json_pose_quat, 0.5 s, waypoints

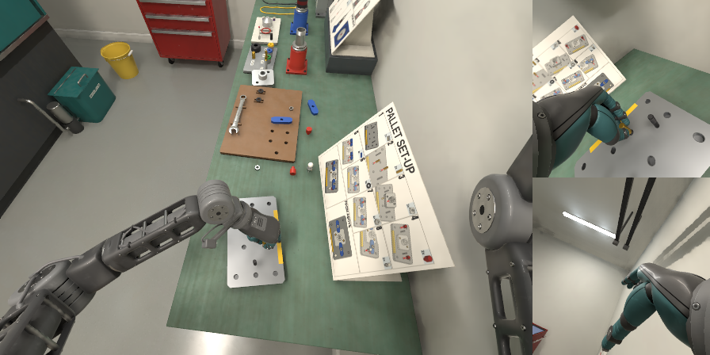R 604 -151 1692, 90 23 -37, 38 -1 92, 96, tips 15 -12 123, 21 106 124, 4 106 125, -13 107 122. L 383 31 961, -1 -1 -100, 7 100 -1, 4, tips 15 -36 124, 24 -55 126, 7 -55 125, -10 -41 57. Base. Head 6 60. Camera 226 7 1597, 49 5 -87, 11 -99 0
{"right": {"position": [0.604, -0.151, 1.692], "rotation": [0.321, 0.541, 0.626, 0.461], "gripper": 0.096, "thumb": [0.015, -0.012, 0.123], "index": [0.021, 0.106, 0.124], "middle": [0.004, 0.106, 0.125], "ring": [-0.013, 0.107, 0.122]}, "left": {"position": [0.383, 0.031, 0.961], "rotation": [0.006, -0.036, -0.999, 0.004], "gripper": 0.004, "thumb": [0.015, -0.036, 0.124], "index": [0.024, -0.055, 0.126], "middle": [0.007, -0.055, 0.125], "ring": [-0.010, -0.041, 0.057]}, "base": [0.000, 0.000, 0.000], "head": [0.110, 1.050]}

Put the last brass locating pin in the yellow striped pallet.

{"left": {"position": [0.383, 0.031, 0.951], "rotation": [0.016, -0.035, -0.999, 0.013], "gripper": 0.000, "thumb": [0.017, -0.043, 0.122], "index": [0.023, -0.050, 0.125], "middle": [0.006, -0.052, 0.124], "ring": [-0.010, -0.042, 0.057]}}
